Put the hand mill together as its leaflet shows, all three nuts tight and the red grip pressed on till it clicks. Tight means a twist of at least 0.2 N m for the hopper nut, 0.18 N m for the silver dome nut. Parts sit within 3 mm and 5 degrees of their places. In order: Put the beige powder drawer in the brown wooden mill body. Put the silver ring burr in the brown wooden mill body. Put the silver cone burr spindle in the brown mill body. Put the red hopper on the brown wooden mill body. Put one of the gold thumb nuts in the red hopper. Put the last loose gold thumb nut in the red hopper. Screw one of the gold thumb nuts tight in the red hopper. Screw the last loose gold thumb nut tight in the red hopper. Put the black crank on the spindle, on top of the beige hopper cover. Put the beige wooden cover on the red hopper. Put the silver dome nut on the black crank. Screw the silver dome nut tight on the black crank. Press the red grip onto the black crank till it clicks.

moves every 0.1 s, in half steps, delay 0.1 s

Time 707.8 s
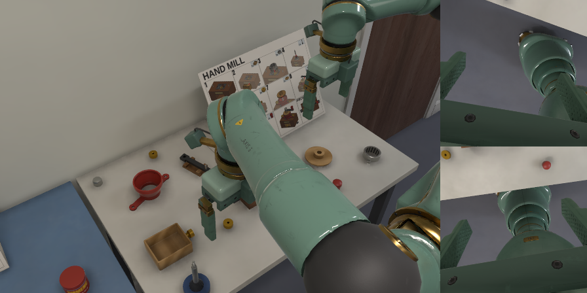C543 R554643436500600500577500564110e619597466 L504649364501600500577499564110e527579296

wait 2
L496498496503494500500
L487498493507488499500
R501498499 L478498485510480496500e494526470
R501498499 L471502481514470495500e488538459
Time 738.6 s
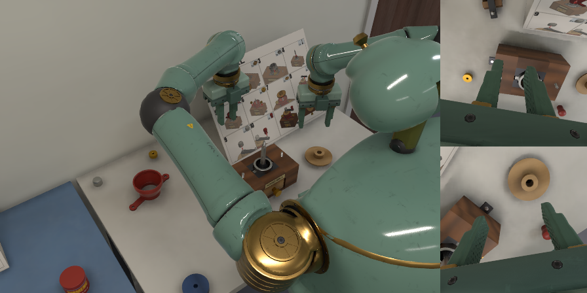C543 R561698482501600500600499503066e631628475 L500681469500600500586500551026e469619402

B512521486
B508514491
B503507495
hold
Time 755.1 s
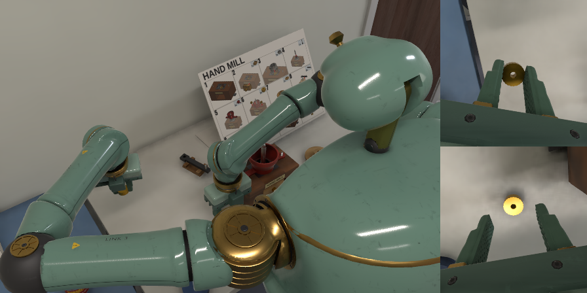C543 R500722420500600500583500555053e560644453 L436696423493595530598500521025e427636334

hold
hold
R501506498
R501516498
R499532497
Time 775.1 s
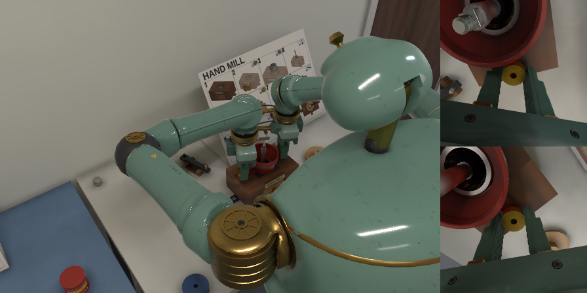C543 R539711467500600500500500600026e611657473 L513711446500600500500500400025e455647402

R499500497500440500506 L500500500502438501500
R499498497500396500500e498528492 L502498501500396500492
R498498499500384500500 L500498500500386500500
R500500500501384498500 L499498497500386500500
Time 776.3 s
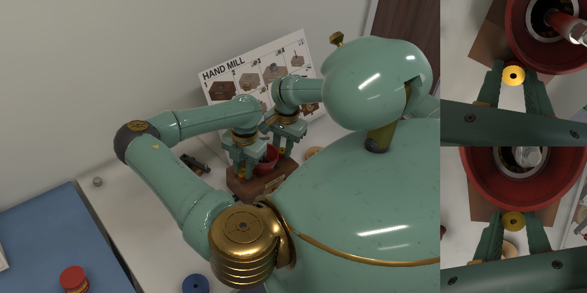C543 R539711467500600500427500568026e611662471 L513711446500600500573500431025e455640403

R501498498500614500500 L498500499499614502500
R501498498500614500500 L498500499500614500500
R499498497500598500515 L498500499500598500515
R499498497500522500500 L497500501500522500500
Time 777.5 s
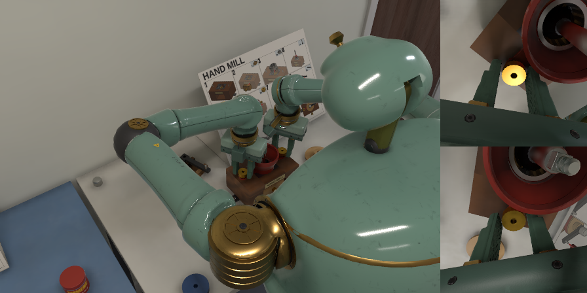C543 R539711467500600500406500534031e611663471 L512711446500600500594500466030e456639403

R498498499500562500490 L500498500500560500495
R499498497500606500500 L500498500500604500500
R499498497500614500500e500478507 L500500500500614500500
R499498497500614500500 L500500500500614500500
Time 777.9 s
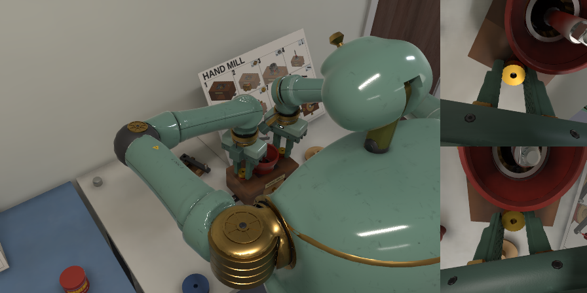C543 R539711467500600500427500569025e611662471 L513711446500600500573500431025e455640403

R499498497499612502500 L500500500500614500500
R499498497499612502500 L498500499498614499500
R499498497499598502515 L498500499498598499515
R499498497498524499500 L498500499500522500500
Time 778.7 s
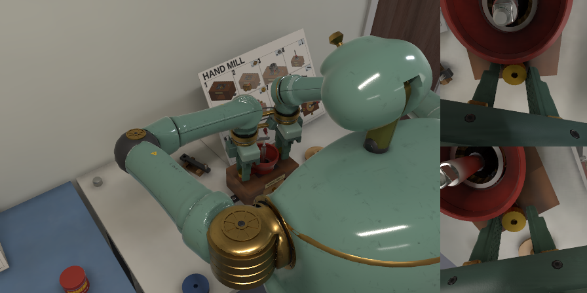C543 R539711467500600500460500592031e611658472 L512711447499600500540500408031e455645402

R500498500503386499500e498528492 L499498497500386500500e501476503
R501498498502386501500 L501498498503386499500
R501500498500394500500 L501498498502394501500
R500500500500434500500 L501498498500434500500
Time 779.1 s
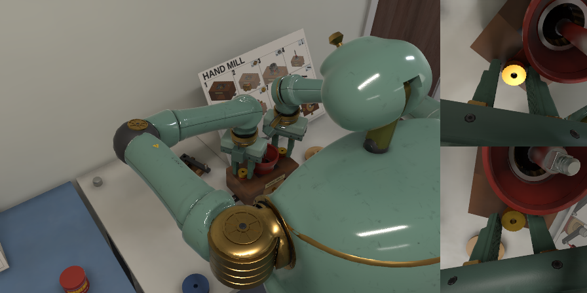C543 R539711467500600500406500533031e611664471 L512711446500600500594501466031e455639403

R500500500502474501500 L500498500500474500500
hold
R499498497
hold
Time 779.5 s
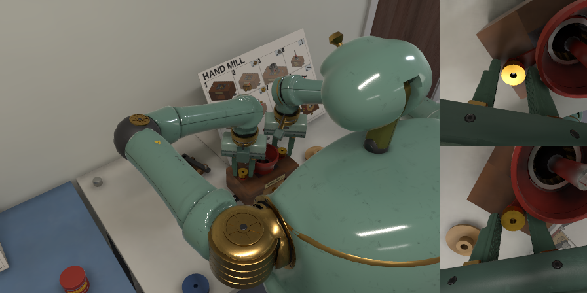C543 R539711467499600501401499513031e611666470 L512711446499600500599501486031e456636403

hold
R501498498500546500495 L500500500498546499495
R501498498498592499490e501482506 L500500500498592499490
R500498500498612499500 L499500497500612500500
R500500500500614500500 L499500497500614500500
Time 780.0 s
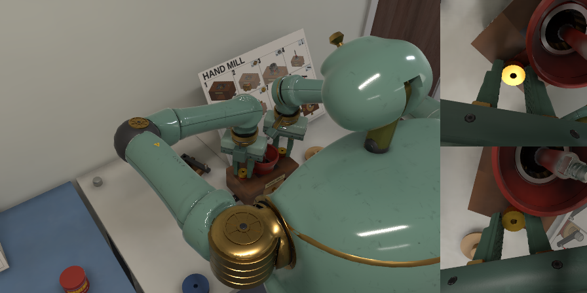C543 R539711467500600500410500543026e611663471 L513711446500600500590500456026e456639403

R500500500500614500500 L498500499500614500500
R501500498499612502500 L500502500500612500500
R501498498499612502500e501480506 L498502499500612500500
R501498498500598500514 L498502499500598500515
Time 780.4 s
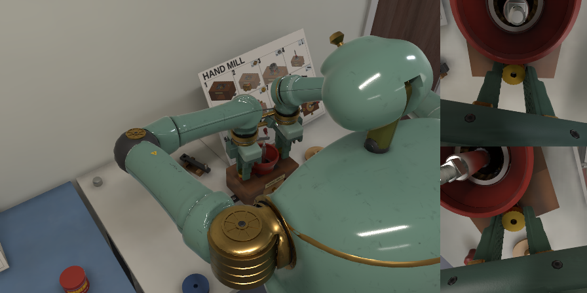C543 R539711467500600501480499598026e611657473 L513711446500600500520500402025e455646401

R501498498498522499500 L498502499500522500500
R500498500500440500493 L500500500500440500500
R500500500500396500500 L502498501500396500491
R501500498500386500500e498530492 L500498500502386501500
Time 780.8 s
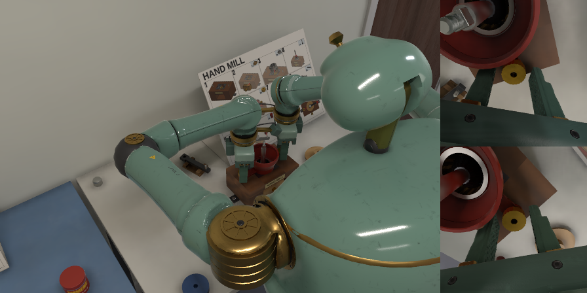C543 R539711467500600500489500599031e611657473 L512711446500600500510500401040e454646401

R501498498501386498500 L501498498502386501500
R501500498503386499500 L501498498500386500500e504476505
R500500500502388501500 L501498498500388500500
R500500500500402500495 L500498500500402500495
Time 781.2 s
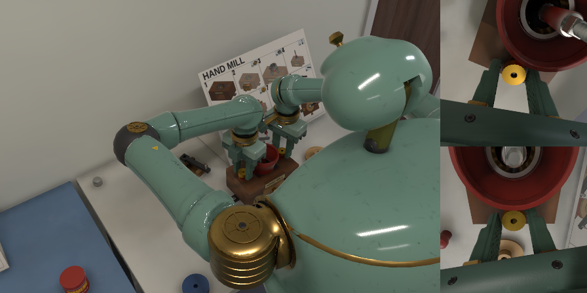C543 R539711467500600500420500560031e611662471 L512711446500600500580501440031e455640403

R498498499500478500500 L501498498500478500500
R499498497500560500493e501490503 L500498500500560500495
R500498500500604500500 L498500499498604499500
R498498499500614500500 L498500499498614499495
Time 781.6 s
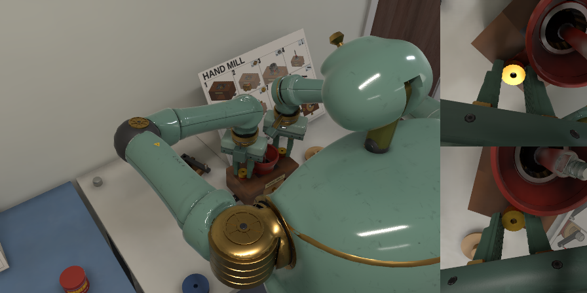C543 R539711467500600500410500543026e611663471 L513711446499600500590501456025e456639403

R499498497500614500500 L498500499500616500500
R501498498500614500500e501478506 L498500499500614500500
R501498498499614502500 L498500499500612500500
R501498498499598502514 L498500499500598500514
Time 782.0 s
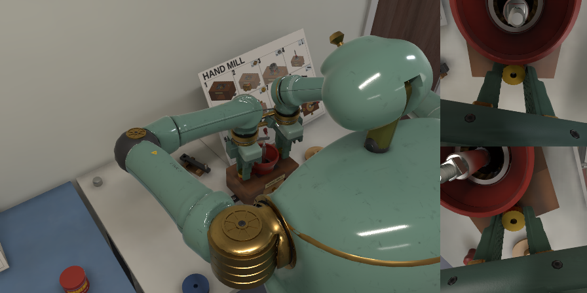C543 R539711467500600501470499595025e611658472 L513711446500600500529500404025e455645402

R499498497500522500500 L498500499500522500500
R498498499501440498495 L500500500500440500491
R500498500500396500500 L502500501502396501500
R503500499500386500500 L503498499502386501500
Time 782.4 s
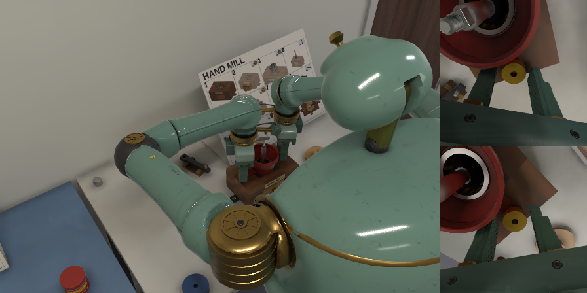C543 R539711467500600501489499599036e611657473 L512711446500600500510500401030e455646401

R503500499501386498500e498530492 L501498498500386500500e501476503
R498500499501386498500 L501498498501386498500
R498500499500386500500 L500498500501386498500
R500498500502402501495 L501498498500402500495
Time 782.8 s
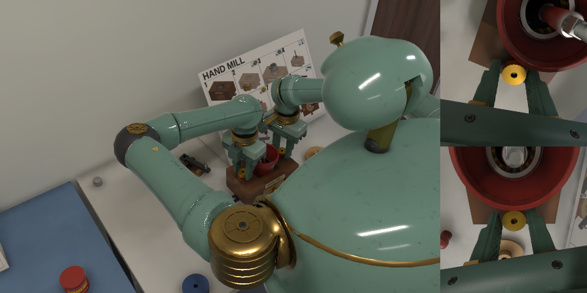C543 R539711467500600500414500551031e611663471 L512711446500600500586500448031e455639403

R501498498502478501500 L501498498500478500500
R501500498500562500491e499490504 L500500500500562500493
R498500499500606500500 L498500499498606499500
R500500500500614500500 L498500499498614499500
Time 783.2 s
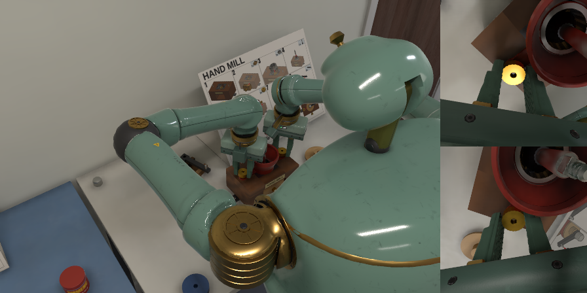C543 R539711467500600500410500543026e611663471 L513711446500600500590500457025e455639403

R500500500499614502500 L498500499500614500500
R501500498499614502500e501478506 L498500499500614500500
R501500498500612500500 L498500499500614500500
R501500498498596499515 L498500499500598500515
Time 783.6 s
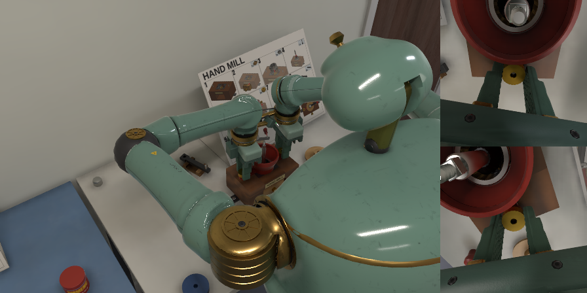C543 R539711467500600501480499598025e611657473 L513711446500600500519500402025e455646401

R501500498498522499500 L498500499500522500500
R500496500500440500490 L500500500502440501492
R500498500500396500500e500528493 L502500501502396501500
R500498500502386501500 L501498498500386500500
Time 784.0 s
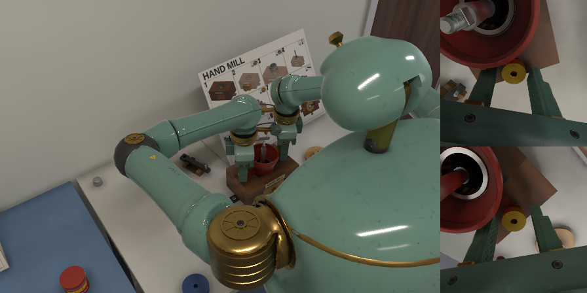C543 R539711467500600500489500599031e611656473 L512711446500600500510500401030e454646401

R501500498502386501500 L501498498500386500500
R501500498503386499500 L500498500500386500500e504476505
R500500500501388498500 L502498501500386500500
R498498499501402498495 L501498498500402500495
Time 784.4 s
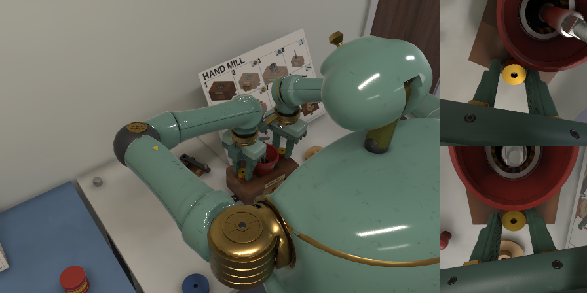C543 R539711467500600500420500560031e611662471 L512711446500600500580500440030e455640402

R498498499500478500500e498508496 L501498498500478500500
R501498498500560500494 L499498497500562500495
R499500497500606500500 L499500497500606500500
R499500497500614500500 L498500499500614500500
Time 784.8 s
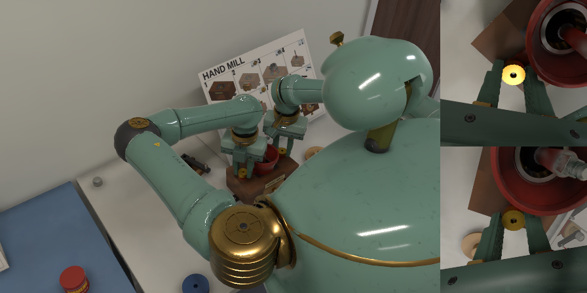C543 R539711467500600500410500543026e611663471 L513711446500600500590500456025e456639403

R499500497499614502500e503480507 L498500499498614499500
R499500497499612502500 L498500499498614499500
R499500497499612502500 L498500499500612500500
R499500497500598500515 L498500499500598500515
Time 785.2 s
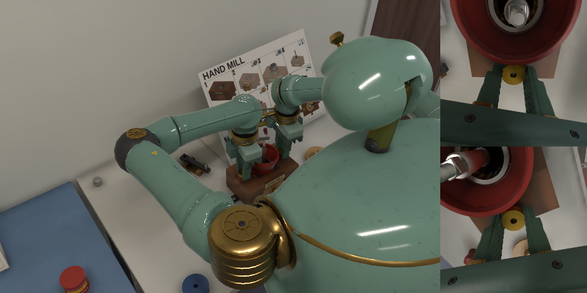C543 R539711467500600501480499598025e611657473 L513711446500600500519500402025e455646401

R499500497500522500500 L498500499500522500500
R499498497500440500506e501520496 L498500499502440501500
R499498497500396500500 L500498500502396501491
R498498499500386500500 L500498500502386501500
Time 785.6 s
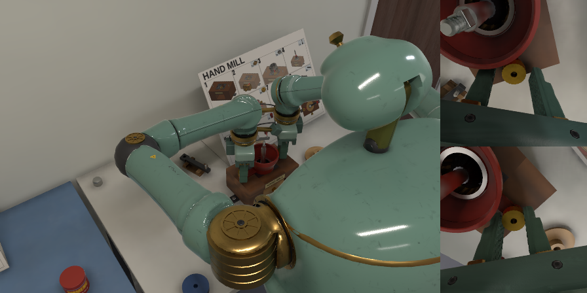C543 R539711467500600501490499599025e611657473 L512711446500600500510500401040e455646401

R500500500500384500500 L501498498500386500500
R500500500500386500500 L501500498500388500500e504478505
R500498500503386499500 L502498501501388498500
R500498500503402499495 L500498500503402499495
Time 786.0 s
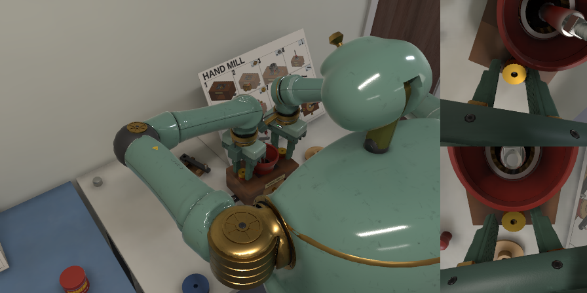C543 R539711467500600500420500560031e611662471 L512711446500600500580500439031e455640403

R501500498500478500500e501510496 L501498498500478500500
R500500500500560500494 L500498500500560500494
R500500500500604500500 L498500499498604499500
R500500500500614500500 L498500499500614500500
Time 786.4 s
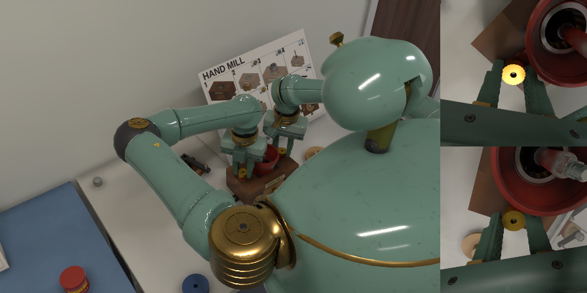C543 R539711467500600500414500552026e611662471 L513711446500600500585500448025e455640402

R500500500500614500500e503480507 L498500499499614502500
R501500498500614500500 L498500499499614502500
R501500498500612500500 L498500499500614500500
R501500498499606502500 L498502499500606500500
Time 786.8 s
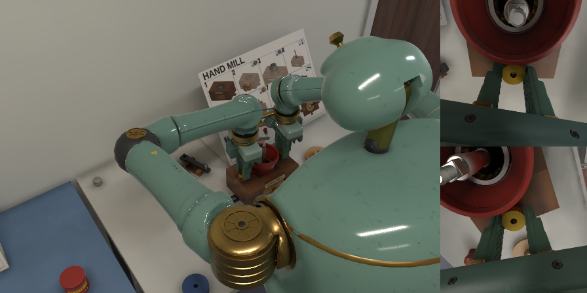C543 R539711467500600501470499595026e611658472 L513711446500600500529500404025e455645402

R501500498499568502500 L498502499500566500500
L497502501500526500500
R501500498498504499500
hold
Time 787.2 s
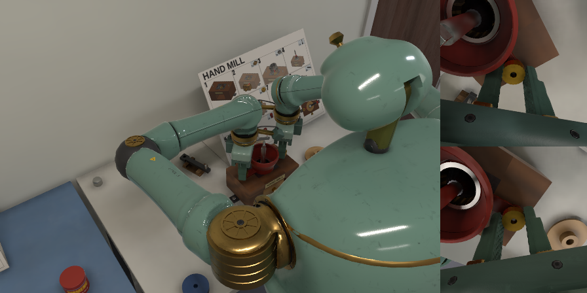C543 R539711467499600501520499598026e611654473 L513711446500600500478500402025e454649401

hold
R501500498500454500514 L497500501501452503514
R501500498500408500505e500526493 L497500501501406503506
R501498498501386498500 L500500500502386501500
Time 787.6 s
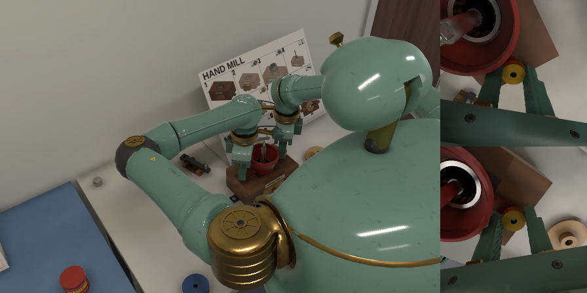C543 R539711467500600500510500600040e611655473 L512711446500600500489500401032e455648401

R498498499501386498500 L501498498501386498500e501478503
R498500499501386498500 L501498498500388500500
R500500500500388500500 L500498500500388500500
R500498500502388501500 L502498501502386501500
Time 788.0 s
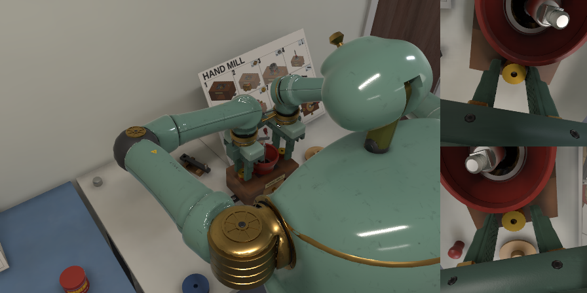C543 R539711467501600500426500567034e611662471 L512711446500600500573500432031e455640402

R501498498502402501495e499526490 L502498497500402500495
R501500498500478500500 L501498498500478500500
R500500500500560500495 L498500499500560500493
R500500500500604500500 L500500500500604500500
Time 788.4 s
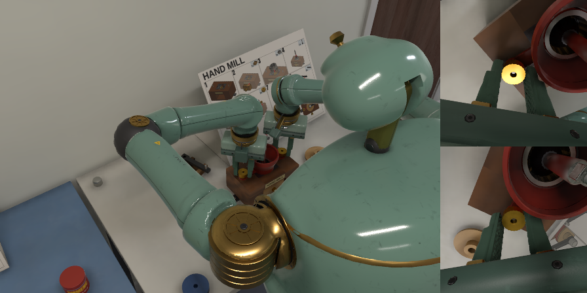C543 R539711467500600500404500528026e611664470 L512711446500600500596500472027e456637403

R500500500500614500500e502478508 L498500499498614499500
R500500500500614500500 L498502499498614499500
R501500498500614500500 L498502499500614500500
R501500498500614500500 L498502499500614500500
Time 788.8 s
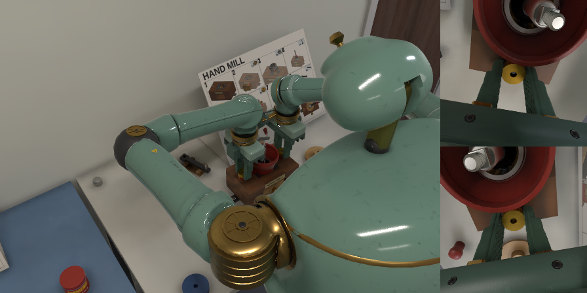C543 R539711467500600500451500587025e611659472 L513711446500600500548500412026e455643402

R501500498499598502515 L500502500500598500514
R501500498500522500500e500502500 L500502500500522500500
R500498500500438500492 L500500500502440501504
R498498499500396500500 L500498500502396501500
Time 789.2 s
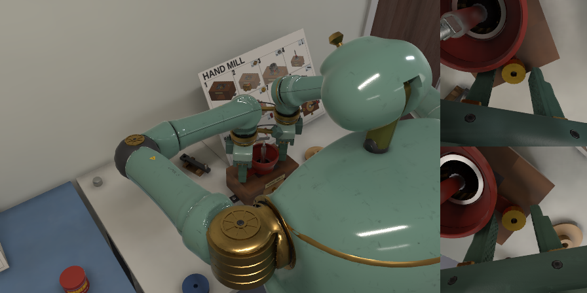C543 R539711467500600501506499600040e611656473 L512711446500600500493500400040e454648401

R500498500500388500500 L500498500500386500500e502476504
R501500498501386498500 L501498498500386500500
R500500500503386499500 L501498498500386500500
R500498500502386501500e499528490 L501498498500386500500
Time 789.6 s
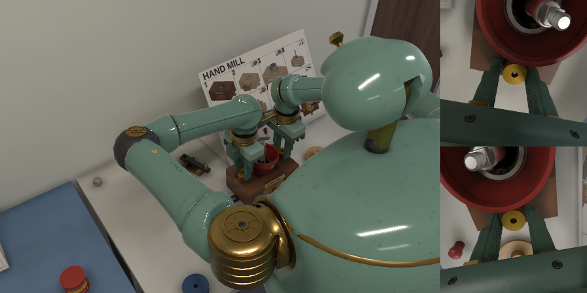C543 R539711467500600500426500568031e611661471 L512711446500600500573500432030e455640402

R501498498500402500495 L500498500500402500495
R501500498500478500500 L500498500500478500500
R498500499500562500491 L500500500500562500495
R498500499500604500500e502480508 L499500497500604500500
